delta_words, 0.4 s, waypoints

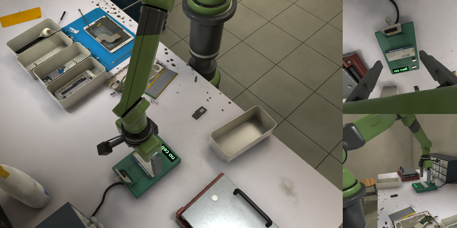R -83 700 301, 0 100 0, -66 0 75, 97. Camera 1533, -2 85 52, 100 2 0

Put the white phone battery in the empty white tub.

R down 43 cw 1
